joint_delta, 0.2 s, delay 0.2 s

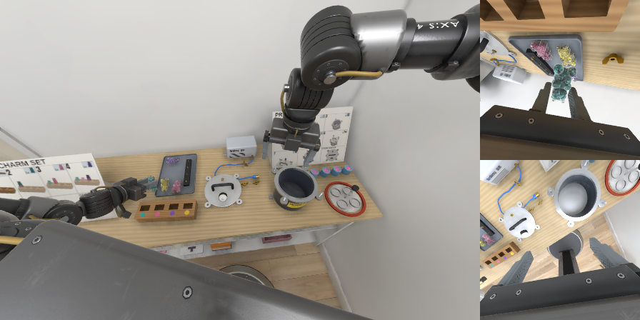R joints 115 6 -98 105 -79 23 -171, 456 -34 1134, 0 0 -100, 0 -100 0, 110. L joints 52 88 -121 118 36 -20 -105, 396 496 891, 81 -9 -58, 7 100 -7, 34. Torso joints 802. Base. Camera 125 19 1493, 62 16 -77, 25 -97 0

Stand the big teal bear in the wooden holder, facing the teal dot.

R502500501501499501501500 L230409509538947524295490 T499 B500500500
